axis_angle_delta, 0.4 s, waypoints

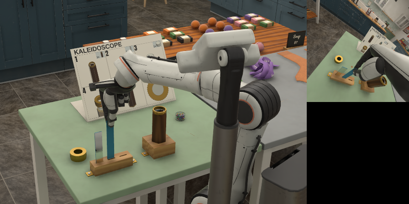R 538 -10 193, 5 -1 -100, 93 -38 5, 0, tips 22 56 176, 24 74 178, 9 62 93, -14 59 83, -30 58 75. Camera -621 920 1043, 63 -62 -47, -69 -72 2

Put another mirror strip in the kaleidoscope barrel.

position: -0.1 -0.1 5.0; rotation: 0.07 0.26 0.96 0.9; thumb: 0.2 1.4 -0.5; index: 0.2 -1.4 -0.6; middle: 0.0 0.2 -0.3; ring: -0.1 0.2 -0.3; little: 0.0 0.1 -0.2
